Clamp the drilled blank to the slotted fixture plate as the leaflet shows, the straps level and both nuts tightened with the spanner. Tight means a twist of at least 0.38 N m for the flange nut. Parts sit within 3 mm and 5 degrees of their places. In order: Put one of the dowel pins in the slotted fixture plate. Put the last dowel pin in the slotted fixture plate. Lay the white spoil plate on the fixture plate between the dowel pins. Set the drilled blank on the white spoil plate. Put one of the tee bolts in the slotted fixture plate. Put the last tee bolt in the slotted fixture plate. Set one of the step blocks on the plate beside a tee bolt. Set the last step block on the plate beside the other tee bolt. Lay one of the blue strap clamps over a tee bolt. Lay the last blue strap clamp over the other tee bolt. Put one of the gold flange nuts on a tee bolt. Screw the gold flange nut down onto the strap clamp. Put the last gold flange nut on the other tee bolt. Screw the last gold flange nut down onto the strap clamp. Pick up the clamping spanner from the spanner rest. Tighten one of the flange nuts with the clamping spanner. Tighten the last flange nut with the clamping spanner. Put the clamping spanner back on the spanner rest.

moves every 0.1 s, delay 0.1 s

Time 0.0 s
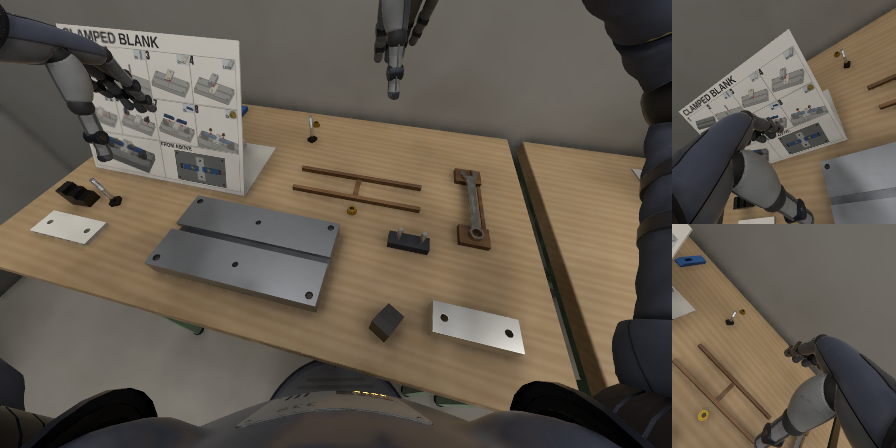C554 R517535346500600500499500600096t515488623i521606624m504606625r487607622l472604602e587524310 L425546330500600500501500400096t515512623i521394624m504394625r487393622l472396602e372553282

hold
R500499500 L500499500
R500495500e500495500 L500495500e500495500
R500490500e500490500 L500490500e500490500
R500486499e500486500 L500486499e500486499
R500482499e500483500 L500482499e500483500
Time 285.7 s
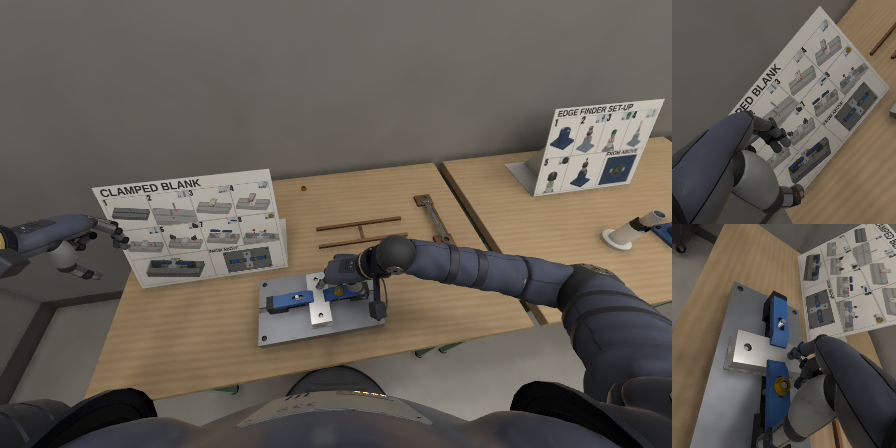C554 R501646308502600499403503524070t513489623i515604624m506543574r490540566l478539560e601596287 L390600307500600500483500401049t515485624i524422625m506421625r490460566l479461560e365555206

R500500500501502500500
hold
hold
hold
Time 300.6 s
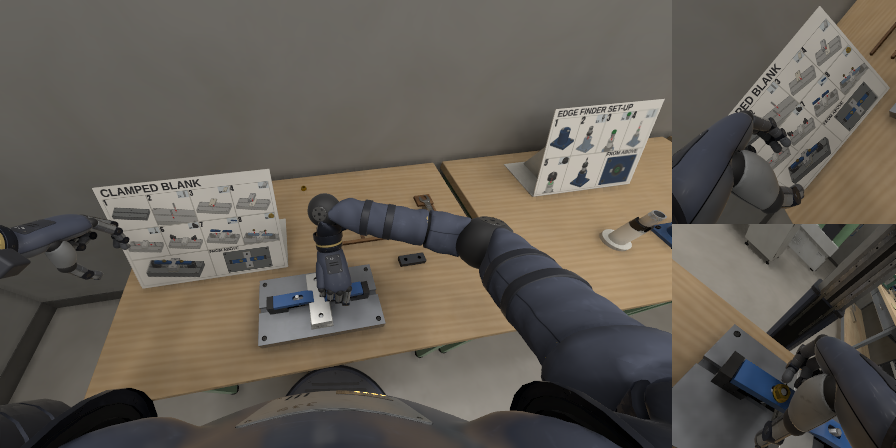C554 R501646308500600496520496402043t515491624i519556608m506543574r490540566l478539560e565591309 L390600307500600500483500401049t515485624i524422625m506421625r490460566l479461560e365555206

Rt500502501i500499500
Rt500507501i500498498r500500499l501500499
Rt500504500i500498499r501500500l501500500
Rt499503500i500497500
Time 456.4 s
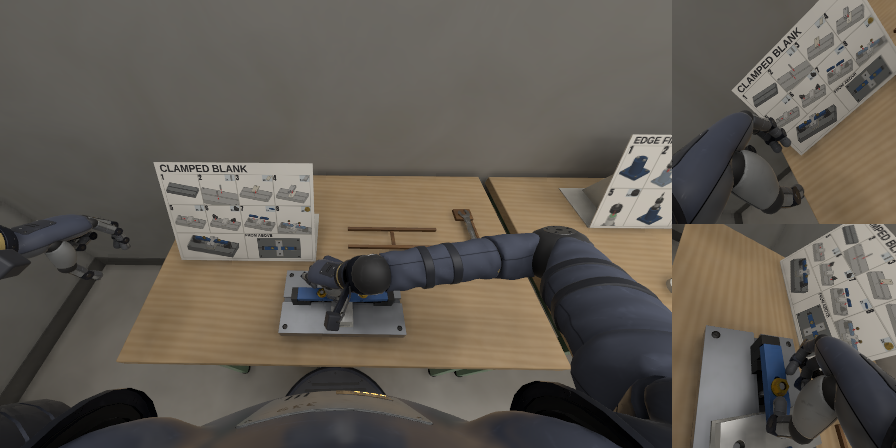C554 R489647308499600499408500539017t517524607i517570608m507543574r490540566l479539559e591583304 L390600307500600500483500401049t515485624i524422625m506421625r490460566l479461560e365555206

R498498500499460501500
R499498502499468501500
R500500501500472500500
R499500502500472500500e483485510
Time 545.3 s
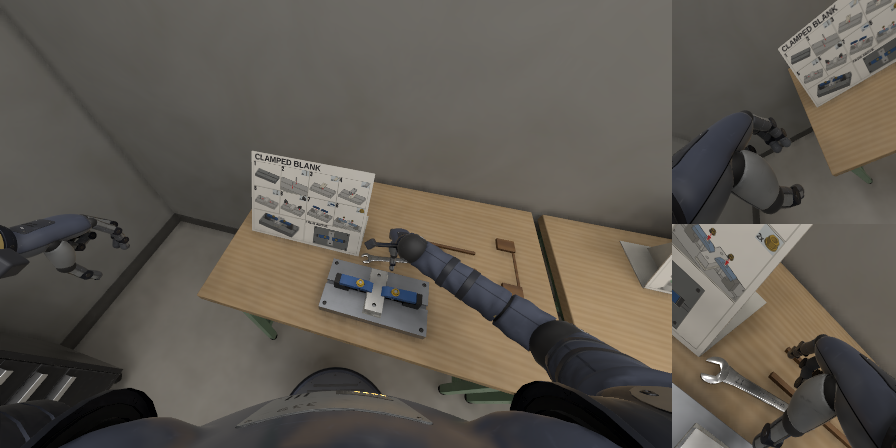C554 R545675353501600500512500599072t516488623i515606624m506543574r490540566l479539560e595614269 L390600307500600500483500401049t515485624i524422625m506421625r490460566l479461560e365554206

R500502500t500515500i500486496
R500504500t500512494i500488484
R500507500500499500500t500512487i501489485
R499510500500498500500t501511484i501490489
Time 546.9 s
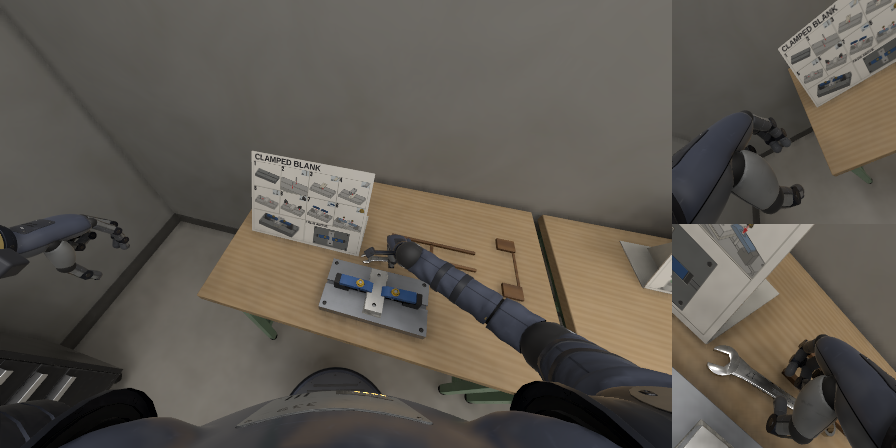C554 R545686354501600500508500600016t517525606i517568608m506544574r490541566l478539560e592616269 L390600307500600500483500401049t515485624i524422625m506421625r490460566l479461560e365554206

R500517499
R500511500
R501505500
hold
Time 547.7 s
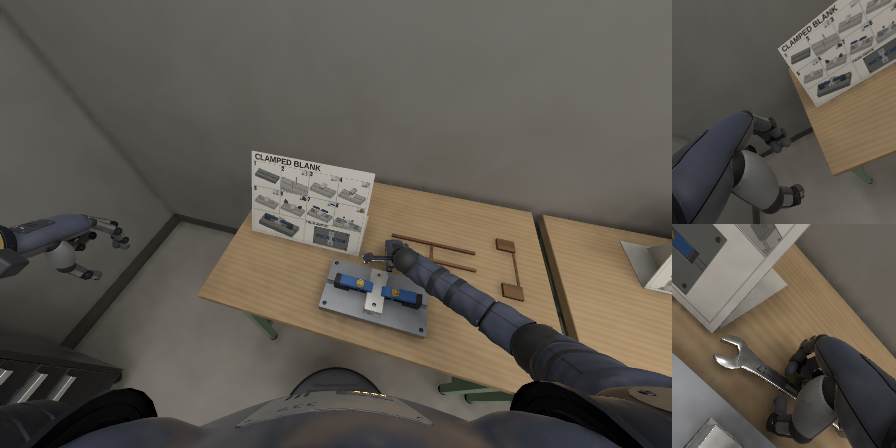C554 R545692354501600500507500600012t517528606i518567608m506544574r490541566l478539560e589617268 L390600307500600500483500401049t515485624i524422625m506421625r490460566l479461560e365554206

Rt500502500i500495500
Ri500495500
Rt500502500i500495500
Rt500502500i500495500
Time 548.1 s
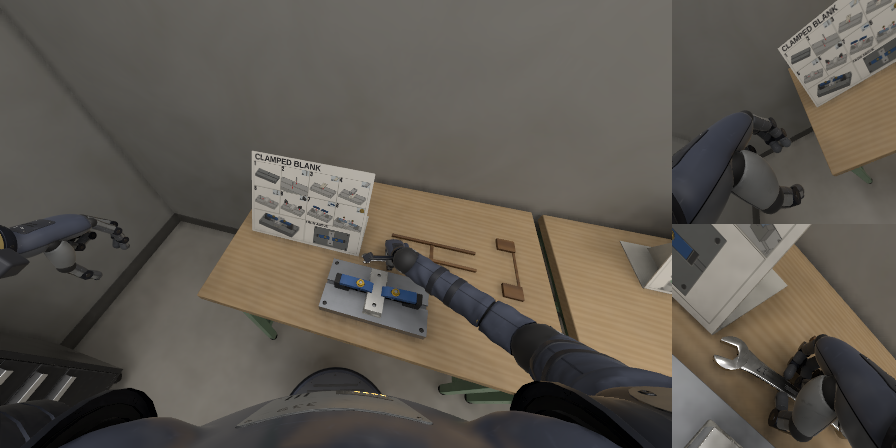C554 R545692354501600500507500600008t517530606i518563608m506544574r490541566l478539560e589617268 L390600307500600500483500401049t515485624i524422625m506421625r490460566l479461560e365554206

Rt500503500i500495500
Rt500499499i500499499
Rt501502498i501497498m500500498r500500499l501500498
Rt501504497i501495497m500500497r500500497
Rm500500497l501500497
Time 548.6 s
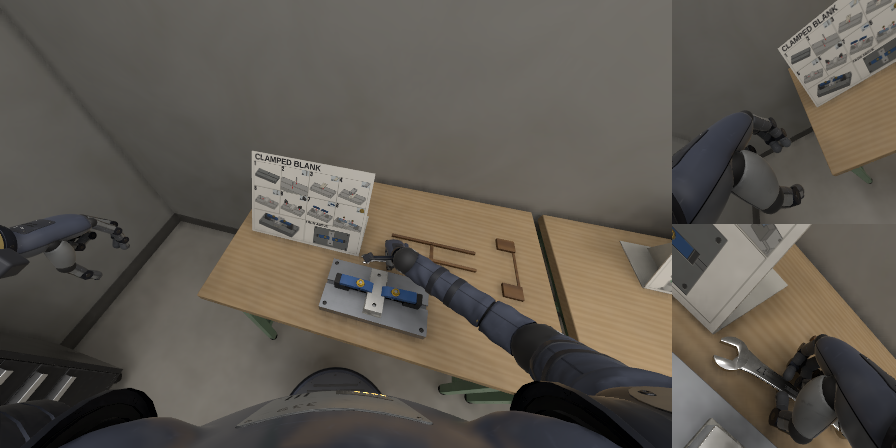C554 R545692353501600500507500600006t518531606i518561607m506544573r491541565l479539559e589617268 L390600307500600500483500401049t515485624i524422625m506421625r490460566l479461560e365554206

Rt500505499i501495498m500500497r499500497
Rt500504499m500500497r499500497l500500497
R501500500m500500497
R501499500m500500497r500500497l500500498
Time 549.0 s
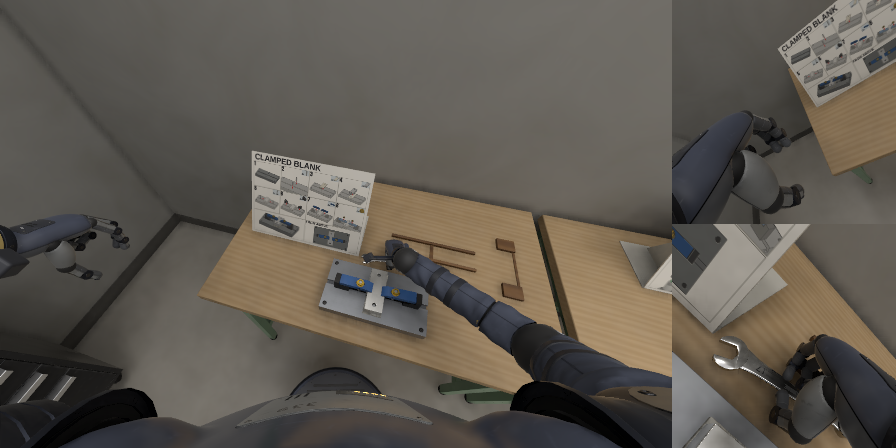C554 R545692353502600500507500600004t518533606i519560607m506544569r490540562l479540556e590617268 L390600307500600500483500401049t515485624i524422625m506421625r490460566l479461560e365554206

R501497500t500503499m500500497r500501497l501501498
R500495501t500502499i500496499m500500497l501501498
R500493501m500501498l500501498
R500492501t500503498r500501499
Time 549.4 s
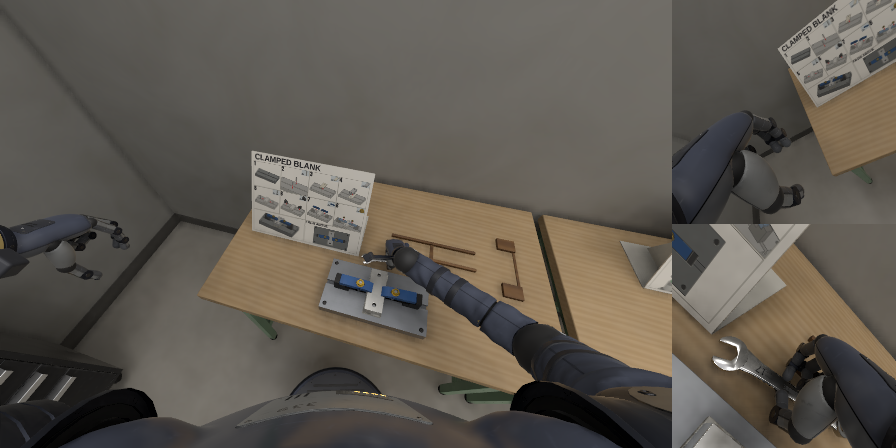C554 R545690353502600500508500600005t518532607i518560608m506544565r490541558l479541553e590617268 L390600307500600500483500401049t515485624i524422625m506421625r490460566l479461560e365554206

R500492500t499502499i500497499
R499493500t499501499i500498499m500500501r500501501l500500501
R500496500m500499502r500500501
R500498500
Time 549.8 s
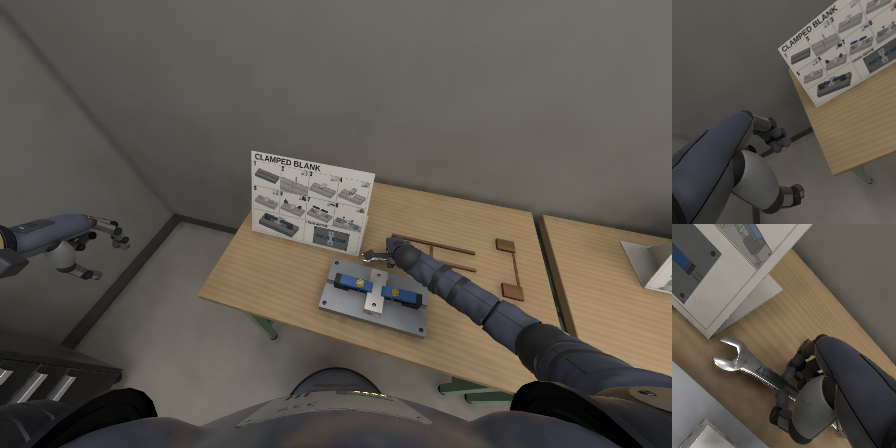C554 R545688353501600500508500600005t517532607i518560608m506544566r490542559l478541553e591616268 L390600307500600500483500401049t515485624i524422625m506421625r490460566l479461560e365554206

Rt501502498i501497498
Ri501496498m500500499
R500498500m500501499r500500499
R500490500t500504498i501495498e506496502
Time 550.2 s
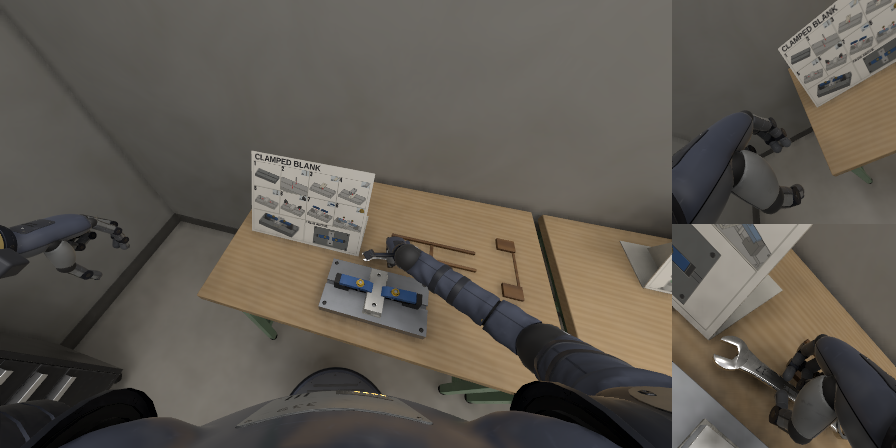C554 R545687353501600500508500600005t518532607i518560608m506544566r490542559l478541553e591616268 L390600307500600500483500401049t515485624i524422625m506421625r490460566l479461560e365554206

R502482500500501500500e509494503
R507479500500503500500t499504498
R513481499499505500500t499505498
R519487499499509500500t500505497i501494497m500500499r500501499l501500499
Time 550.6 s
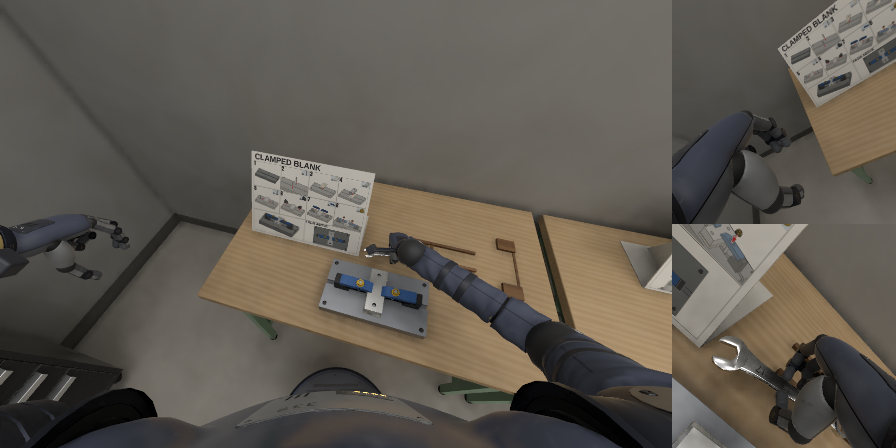C554 R547680353501600500511500599005t518532607i519560608m506545566r490542558l478541553e594614268 L390600307500600500483500401049t515485624i524422625m506421625r490460566l479461560e365554206

R523493499499512500500
R526497499499515501500t501506497m500500498r500501498l500501498
R528497499499518501500
R532498498499519500500
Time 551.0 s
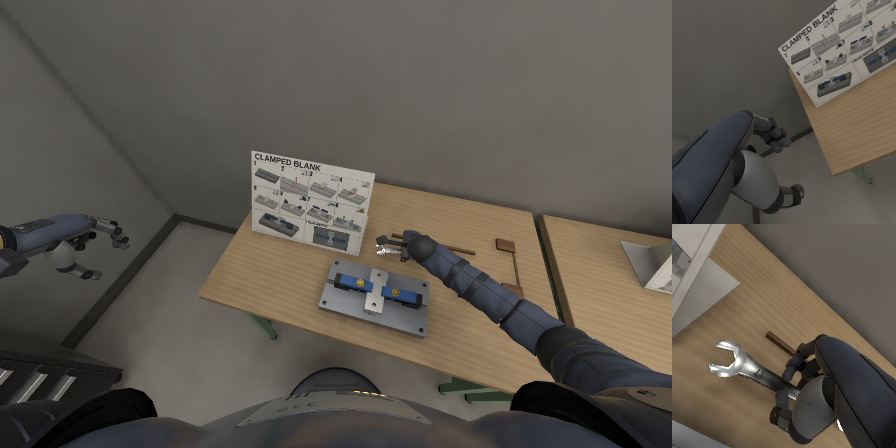C554 R559677353500600498533502594004t517532607i519559607m506545564r490543557l478542552e597614266 L390600307500600500483500401049t515485624i524422625m506421625r490460566l479461560e365554206

R535499498499519500500
R537500499499518500500e507496497
R538500498499518500500e507495498
R538500498499519500500e506497497
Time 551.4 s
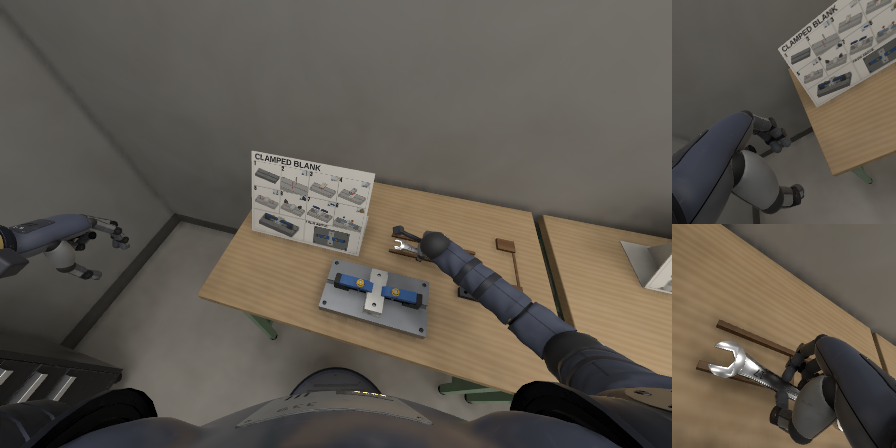C554 R572677352499600497555503584004t517532607i519559607m506545564r490543556l478542551e599613264 L390600307500600500483500401049t515485624i524422625m506421625r490460566l479461560e365554206

R538500498499519500500t501507496i500496499m500501499e504498498
R538500499499518500500e504498499
R538500499499518501500e503497500
R538501498499519501500e502498501
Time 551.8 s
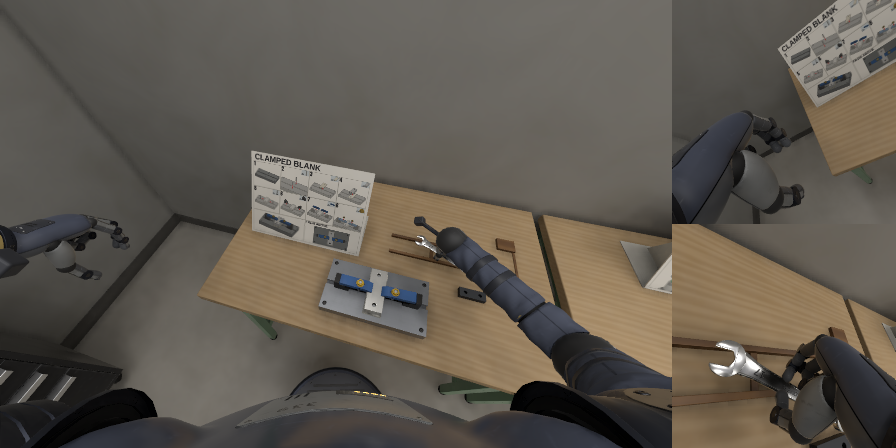C554 R591678351496600496578505563005t517532607i518559608m506545563r490543556l478542551e602612263 L390600307500600500483500401049t515485624i524422625m506421625r490460566l479461560e365554206

R537501498499519500500e502497503
R537502498500518500500
R538502498500518501500
R538502498500519501500
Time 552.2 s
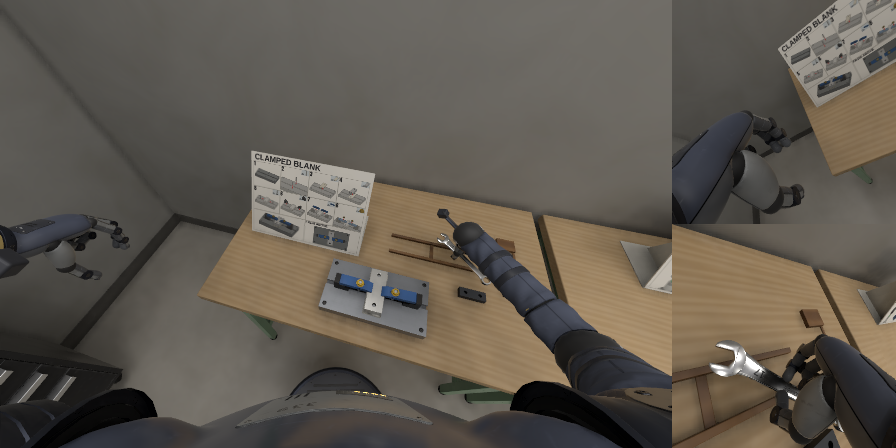C554 R605678350494600497591507542005t517532607i518559608m506546563r490543556l478542551e602611264 L390600307500600500483500401049t515485624i524422625m506421625r490460566l479461560e365554206

R538502498500519501500
R537503498500518501500
R538504498500518500500
R538503499500519500500
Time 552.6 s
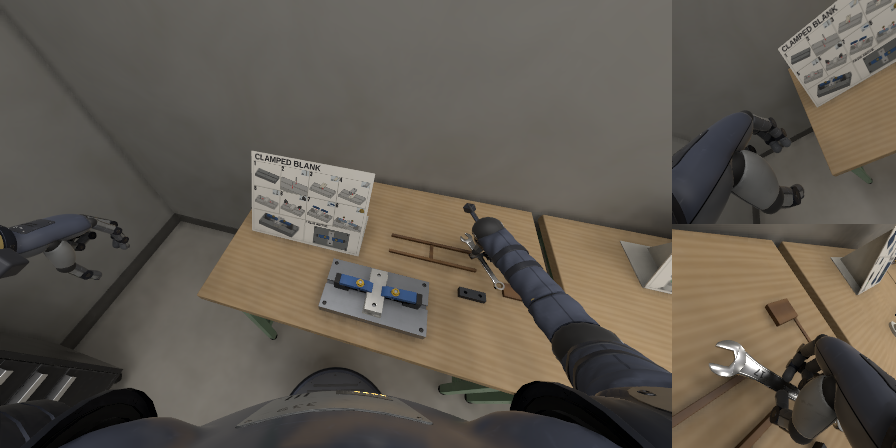C554 R623680350491600499599509512005t517532607i518559608m506546563r490543556l478542551e602609268 L390600307500600500483500401049t515485624i524422625m506421625r490460566l479461560e365554206

R538503498499519501500
R536503498499518501500
R534503498500517500500
R530502499500515500500
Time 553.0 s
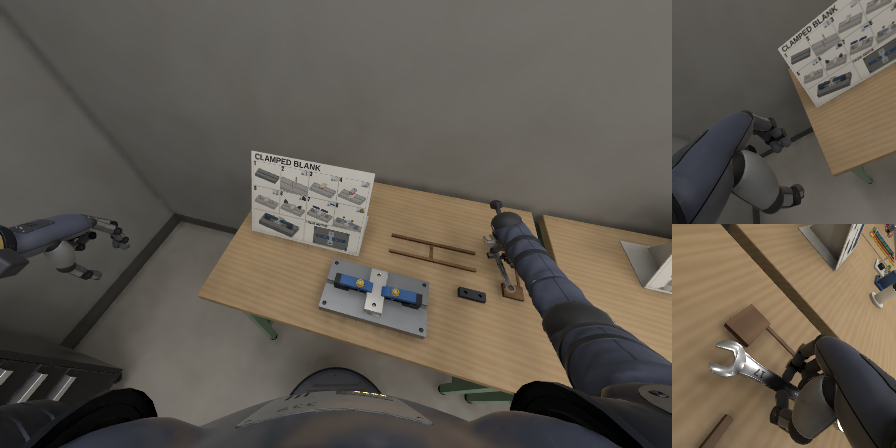C554 R639682349490599501598510484005t517532607i518559608m506546563r490543556l478542551e599606277 L390600307500600500483500401049t515485624i524422625m506421625r490460566l479461560e365554206

R526502499500512500500
R519501499500509500500
R512500499500506500500
R506499499
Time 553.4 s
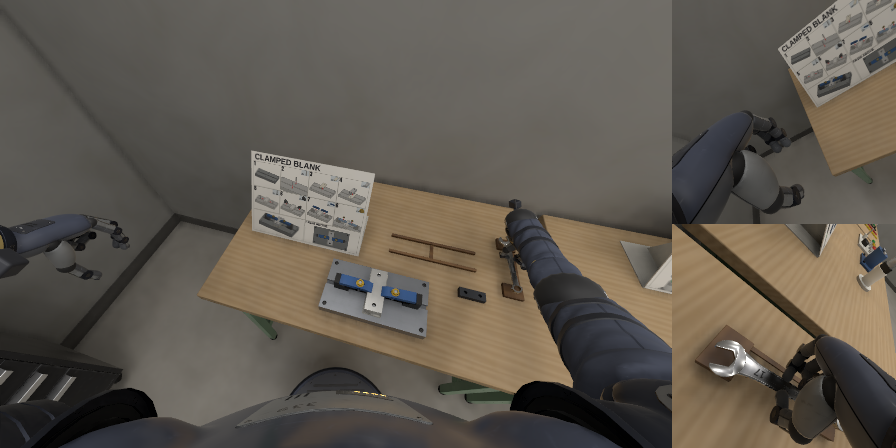C554 R647683348489599502595511471005t517532607i518559608m506546563r490543556l478542551e597600287 L390600307500600500483500401049t515485624i524422625m506421625r490460566l479461560e365554206

R502499499500501499500
hold
R500500500
hold
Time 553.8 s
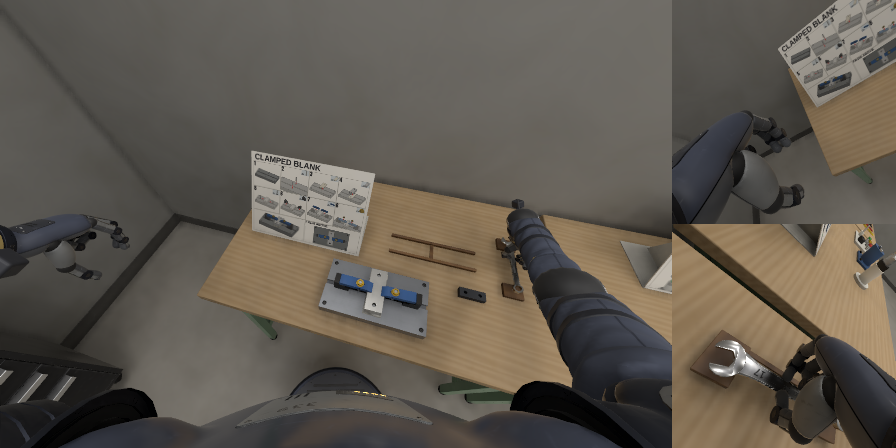C554 R648683348490599502595511470005t517532607i518559608m506546563r490543556l478542551e597599288 L390600307500600500483500401049t515485624i524422625m506421625r490460566l479461560e365554206

hold
R500500500500502500500
R500501500500504500500
R500501500500504500500
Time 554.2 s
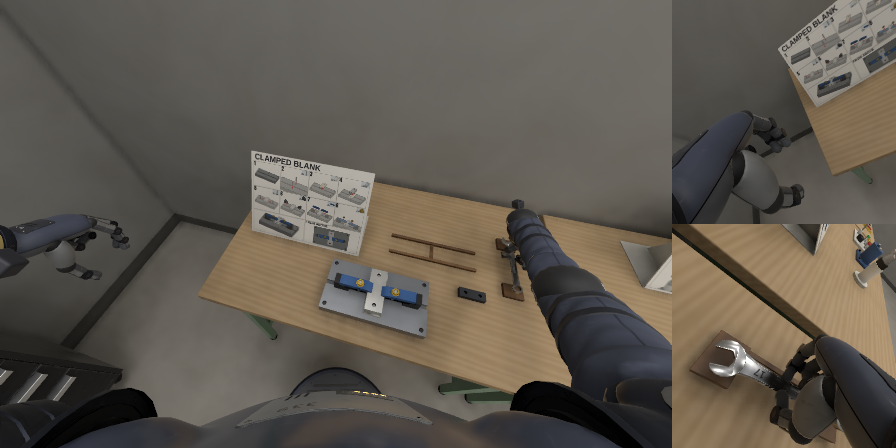C554 R648683348490599502594511468005t517532607i518559608m506546563r490543556l478542551e596599288 L390600307500600500483500401049t515485624i524422625m506421625r490460566l479461560e365554206

R499502500500504500500
hold
hold
hold
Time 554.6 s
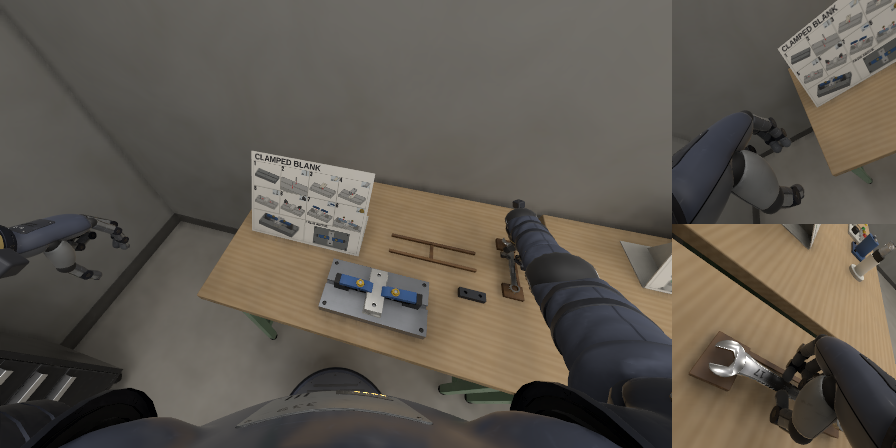C554 R648684348490599503593511464005t517532607i518559608m506546563r490543556l478542551e594596293 L390600307500600500483500401049t515485624i524422625m506421625r490460566l479461560e365554206

hold
hold
R500501500e500500502 L500502500
R500506500e500505501 L500507500e500507500
R500511500e501511500 L500511500e500512500
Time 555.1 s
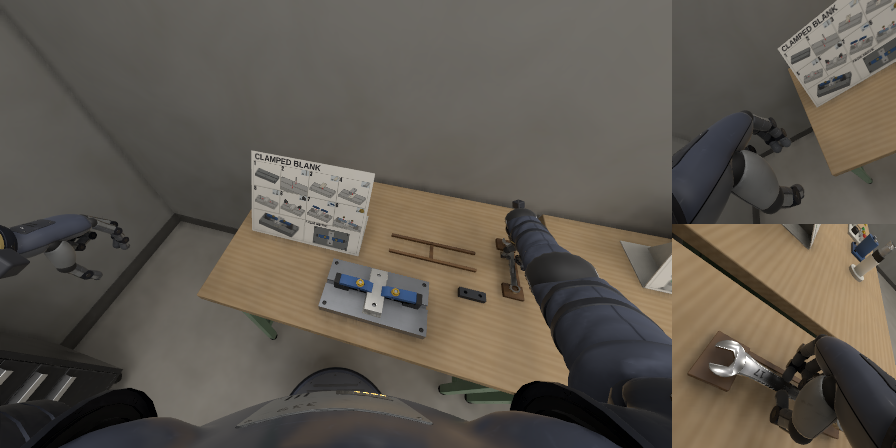C554 R648684348490599503593511464005t517532607i518559608m506546563r490543556l478542551e594596293 L390600307500600500483500401049t515485624i524422625m506421625r490460566l479461560e365554206

R500510500e501512499 L500510500e500511500
R501504501e500505501 L500505500e500506500
hold
hold
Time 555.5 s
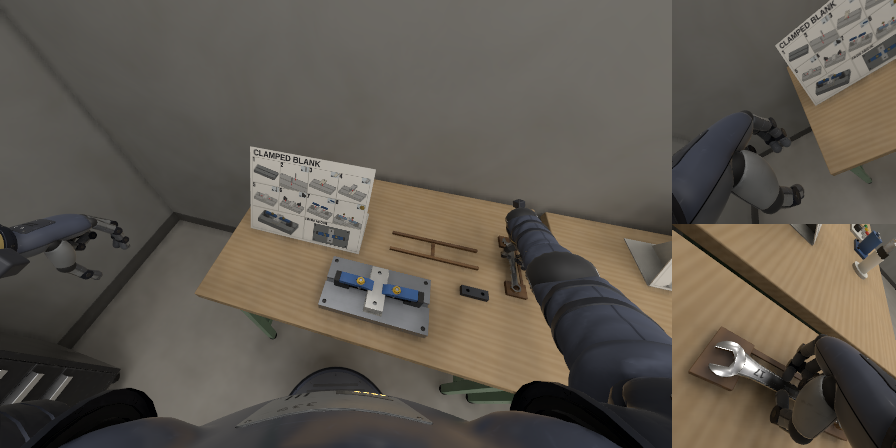C554 R648684348490599503593511464005t517533607i518559608m506546563r490543556l478542551e594595294 L390600307500600500483500401049t515485624i524422625m506421625r490460566l479461560e365554206

hold
R499501500
R499502499
R500503500
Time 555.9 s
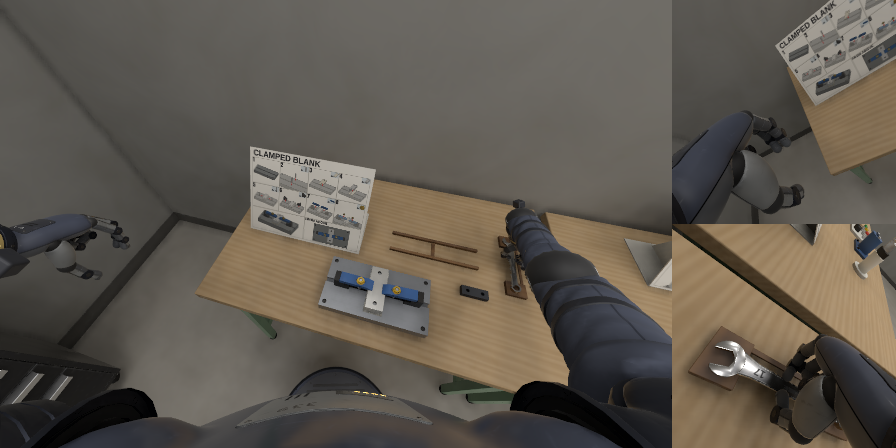C554 R648684348490599503593511464005t517533606i518560608m506546563r490543556l478542551e594595294 L390600307500600500483500401049t515485624i524422625m506421625r490460566l479461560e365554206

Re492489514
R499502500
hold
hold
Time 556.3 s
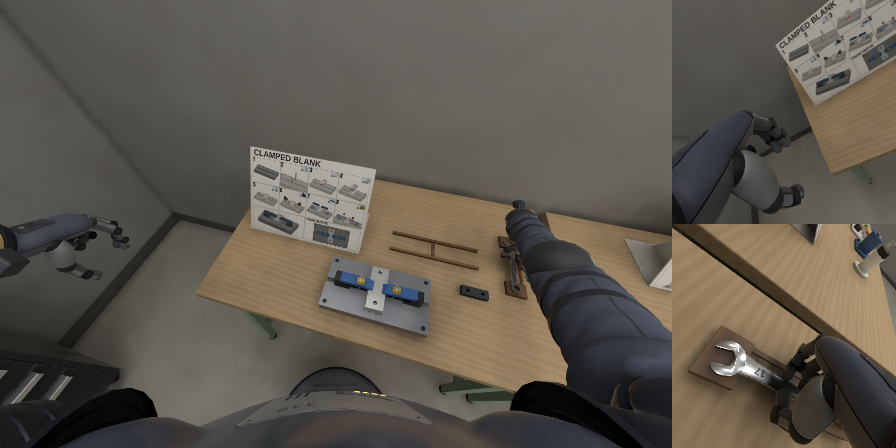C554 R648684348490599503593511464005t517533606i518560608m506546563r490543556l478542551e592593297 L390600307501600500483500401049t515485624i524422625m506421625r490460566l479461560e365554206

hold
R501500500 L500500500
hold
hold
hold
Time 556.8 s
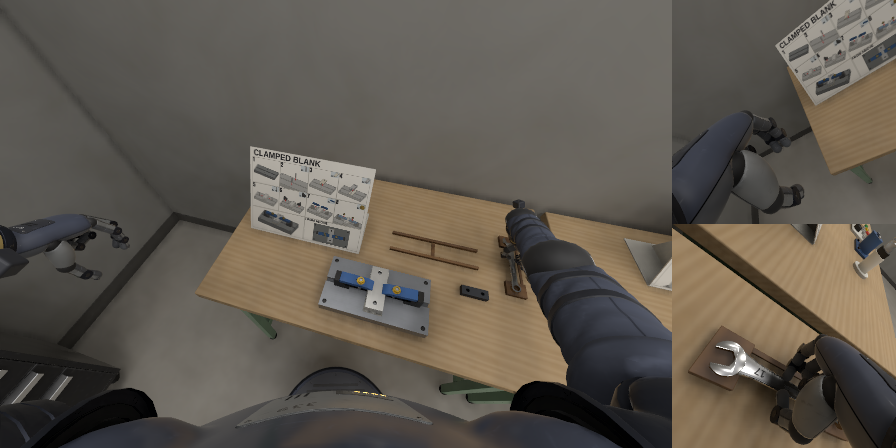C554 R648684348490599503593511464005t517533606i518560608m506546563r490543556l478542551e592593297 L390600307500600500483500401049t515485624i524422625m506421625r490460566l479461560e365554206

R500500500
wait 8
Rt501504498i500496499
Rt500501500i500499500
Rt500499500i500501500
Rt500497501i500503500
Rt500496500i500504500
Rt500493500i499507500m500499502r500499501l500499501
Rt500492499i499509499m500499505r500498504l500500503
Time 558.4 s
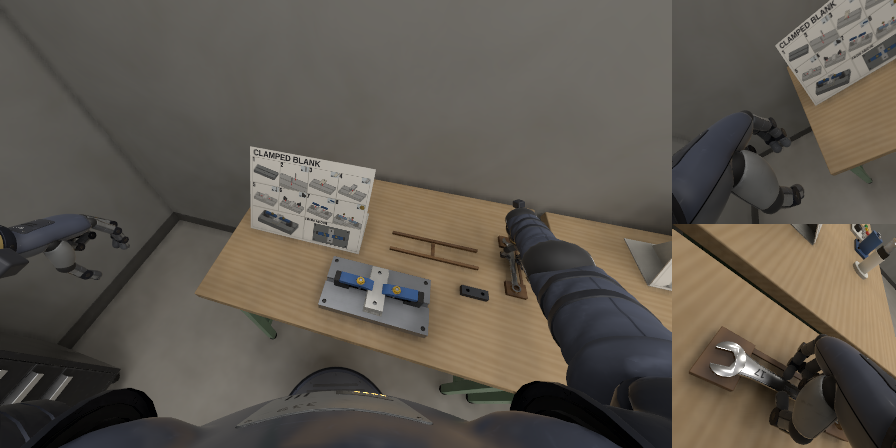C554 R648684349490599503593511464010t517529607i518564609m506545563r490543556l478542551e592593297 L390600307500600500483500401049t515485624i524422625m506421625r490460566l479461560e365554206

Rm500500506l501498505
Rt500497500m500500506r500499507l500499503
Ri500501500m500500506l501498504
Rm500499505r500500504
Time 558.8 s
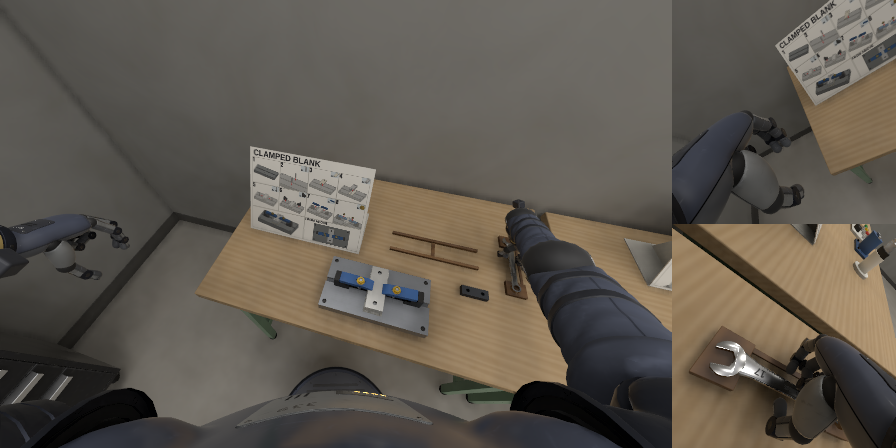C554 R648684348490599503593511464021t517522606i517572608m506545570r490540562l478540556e592593297 L390600307500600500483500401049t515485624i524422625m506421625r490460566l479461560e365554206

R500501499r500500502l501499503e502504496
R500499499r500500502e507510487
R500492499
R500485499l500500501
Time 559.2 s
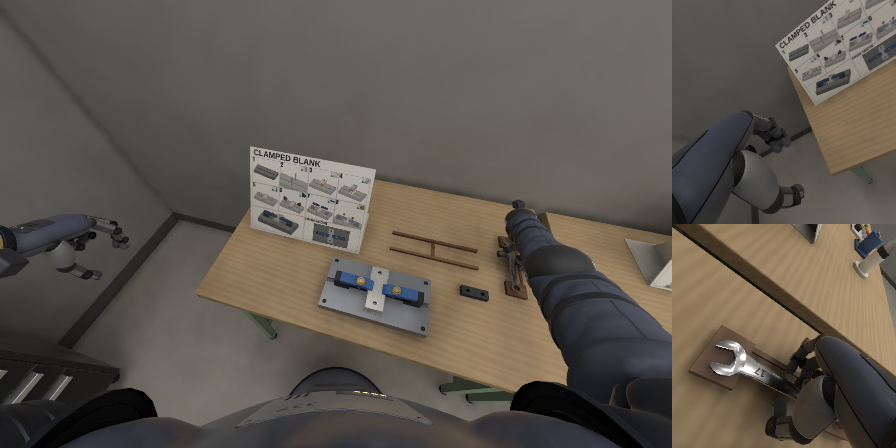C554 R648684348490599503593511464020t517522606i517572608m506544574r490540565l479539559e593595295 L390600307500600500483500401049t515485624i524422625m506421625r490460566l479461560e365554206

R500482499
R499481498
R498478497m500500501
R498473493
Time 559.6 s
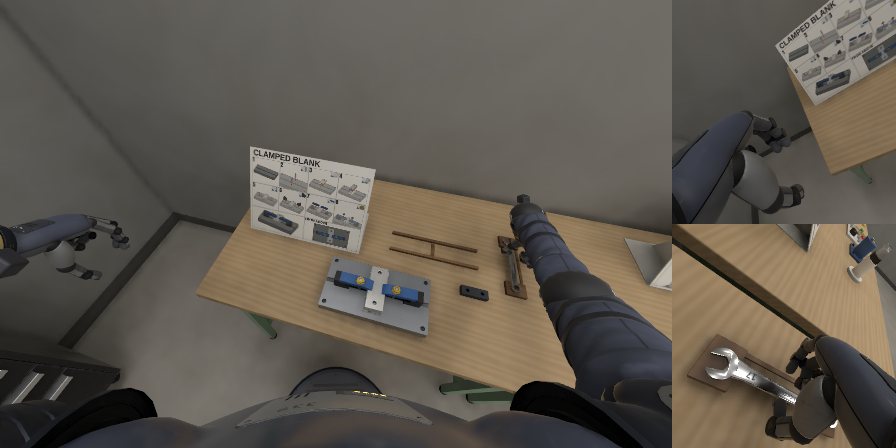C554 R648676348490599503593510464020t517522606i517572608m506544574r490540566l479539560e601600282 L390600307500600500483500401049t515485624i524422625m506421625r490460566l479461560e365554206

R497466490
R497461487
R497459486e524492476
R497458486e523488479
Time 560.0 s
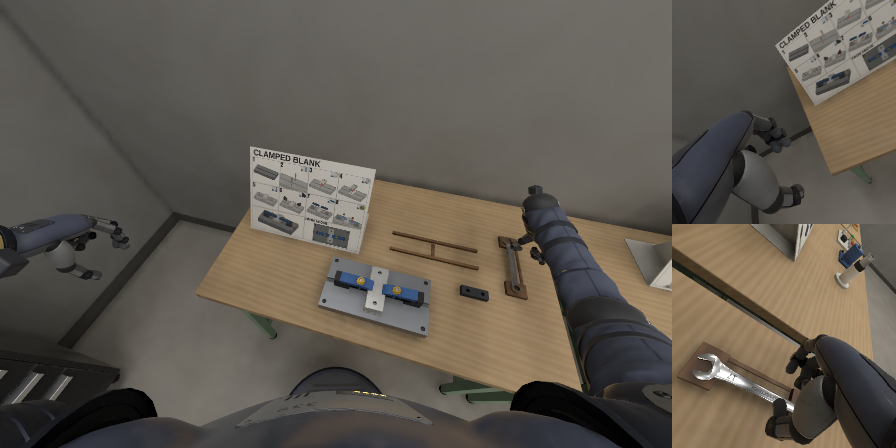C554 R647663344490599503593510464020t517522606i517572608m506544575r490540566l479539560e608601274 L390600307500600500483500401049t515485624i524422625m506421625r490460566l479461560e365554206

R496459486e519488482
R496462487
R498469490 L500500500
R499479493
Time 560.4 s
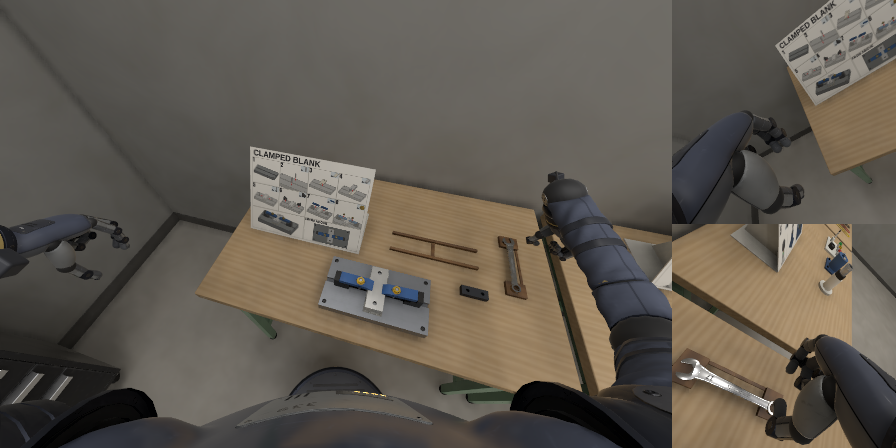C554 R645645338490599503593510464020t517522606i517572608m506544575r490540566l479539560e616596265 L390600307500600500483500401049t515485624i524422625m506421625r490460566l479461560e365554206

R499491497
hold
hold
hold
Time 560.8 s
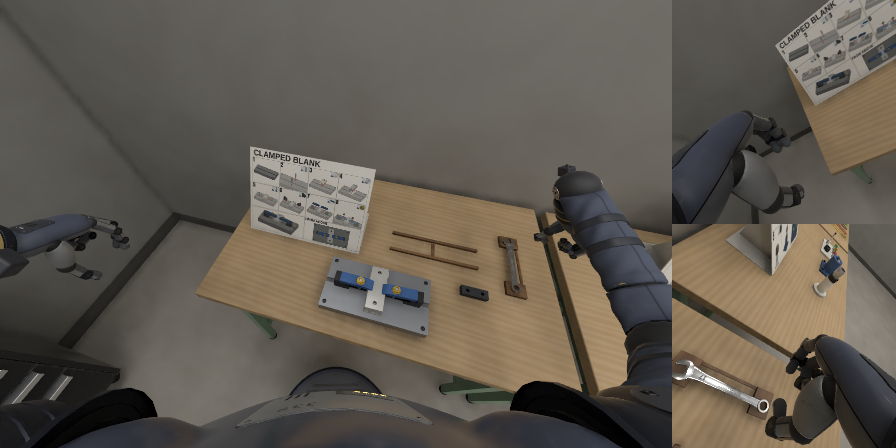C554 R645640336490599503593511464020t517522606i517572608m506544575r490540566l479539560e618595264 L390600307500600500483500401049t515485624i524422625m506421625r490460566l479461560e365554206

hold
hold
hold
hold
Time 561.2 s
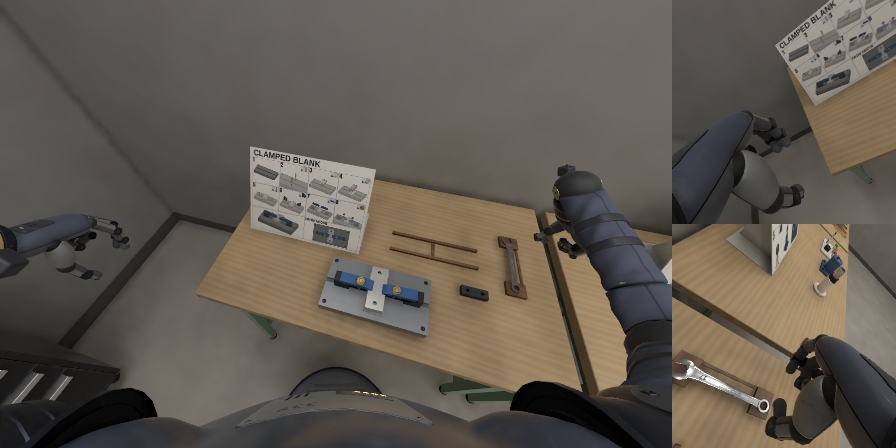C554 R645640336490599503593511464020t517522606i517572608m506544575r490540566l479539560e618595264 L390600307500600500483500401049t515485624i524422625m506421625r490460566l479461560e365554206

hold
hold
hold
hold
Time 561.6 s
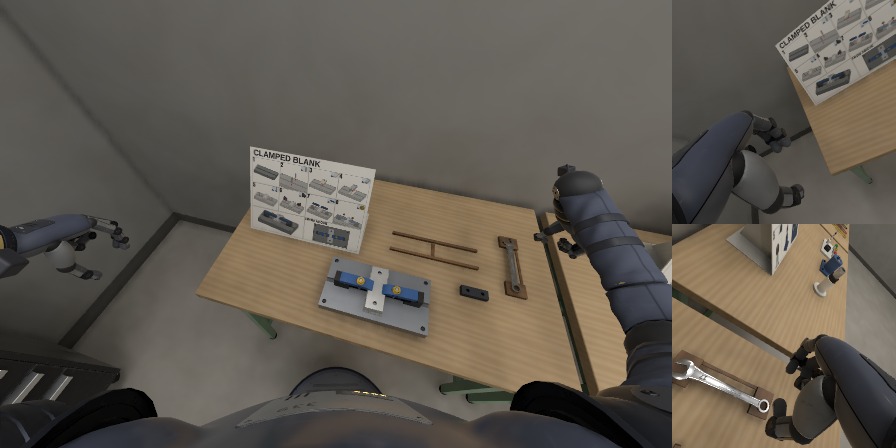C554 R645640336490599503593511464020t517522606i517572608m506544575r490540566l479539560e618595264 L390600307500600500483500401049t515485624i524422625m506421625r490460566l479461560e365554206

done
